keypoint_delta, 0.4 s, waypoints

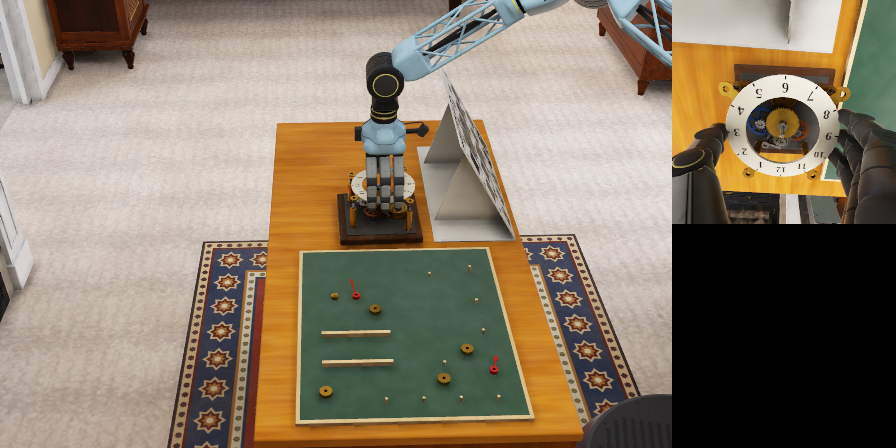R 98 1088 1580, 1 100 0, 4 0 -100, 146, tips 0 -87 176, 30 77 178, 0 82 179, -30 75 178. Camera 1205, -1 61 79, 100 1 0

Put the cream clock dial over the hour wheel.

R499505501501500486500500515t500507503i500496501m500497501r500494501
